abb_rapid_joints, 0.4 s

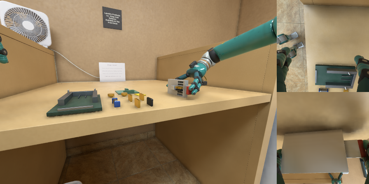R joints 144 131 -135 79 -30 79 -9, 377 -545 896, 38 69 -62, -87 48 0, 126, tips 0 -84 139, 12 82 141, -12 83 140. L joints 149 34 -112 67 -47 81 27, 561 -4 1001, 0 0 -100, 90 -43 0, 126, tips 0 75 145, 12 -74 147, -12 -74 147. Torso joints 382. Head -46 10. Camera 160 -67 962, 69 -70 -17, -72 -70 0
T_ROB_R: MoveAbsJ [143.7,130.6,-134.9,78.6,-29.6,78.9,-9.4], vmax, fine, tool0;
T_ROB_R: g_MoveTo 126.1;
T_ROB_R: Set_thumb [0.0,-84.4,138.9];
T_ROB_R: Set_index [11.5,81.7,140.7];
T_ROB_R: Set_middle [-11.5,83.0,140.2];
T_ROB_L: MoveAbsJ [148.8,34.0,-111.8,66.8,-47.0,81.0,26.6], vmax, fine, tool0;
T_ROB_L: g_MoveTo 126.1;
T_ROB_L: Set_thumb [0.0,75.1,145.4];
T_ROB_L: Set_index [11.5,-74.1,146.5];
T_ROB_L: Set_middle [-11.5,-74.1,146.5];
Set_torso [381.8];
Set_head [-45.7,9.9];

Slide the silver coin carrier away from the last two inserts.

T_ROB_R: MoveAbsJ [138.2,130.7,-126.6,83.9,-37.2,76.5,-3.1], vmax, fine, tool0;
T_ROB_R: Set_thumb [0.0,-62.7,147.2];
T_ROB_R: Set_index [11.5,65.9,146.7];
T_ROB_R: Set_middle [-11.5,65.0,147.2];
T_ROB_L: MoveAbsJ [148.8,34.1,-111.8,66.9,-47.0,81.0,26.6], vmax, fine, tool0;
